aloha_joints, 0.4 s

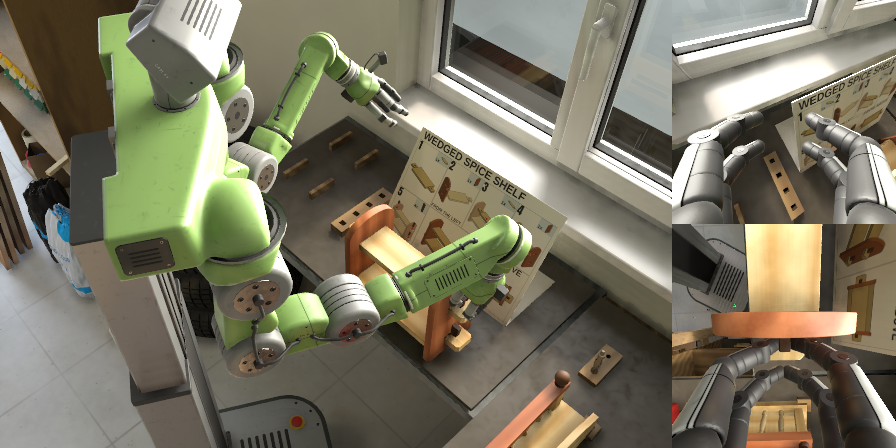R joints -8 -6 76 34 62 -136 34, 516 -86 1001, -8 18 -98, 88 48 2, 5, tips 18 -9 146, 18 12 147, -18 4 145, -18 -5 145. L joints 44 -32 85 69 68 -110 92, 503 416 1128, 69 -9 -72, -2 -100 10, 44, tips 18 30 147, 18 -30 147, -18 -30 147, -18 30 146. Torso joints 811. Base. Camera 82 -859 2201, 14 66 -74, 97 -24 -3
[0.768, -0.565, 1.488, 1.196, 1.188, -1.916, 1.600, 0.35, 0.018, 0.030, 0.147, 0.018, -0.030, 0.147, -0.018, -0.030, 0.147, -0.018, 0.030, 0.146, -0.145, -0.099, 1.333, 0.586, 1.090, -2.374, 0.587, 0.04, 0.018, -0.009, 0.146, 0.018, 0.012, 0.147, -0.018, 0.004, 0.145, -0.018, -0.005, 0.145, 0.811, 0.000, 0.000, 0.000]

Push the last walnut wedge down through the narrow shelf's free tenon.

[0.768, -0.565, 1.488, 1.196, 1.188, -1.916, 1.600, 0.35, 0.019, 0.030, 0.147, 0.018, -0.031, 0.147, -0.018, -0.030, 0.147, -0.018, 0.030, 0.146, -0.142, -0.095, 1.338, 0.580, 1.095, -2.382, 0.588, 0.06, 0.018, -0.011, 0.146, 0.018, 0.013, 0.147, -0.018, 0.005, 0.145, -0.018, -0.007, 0.145, 0.811, 0.000, 0.000, 0.000]
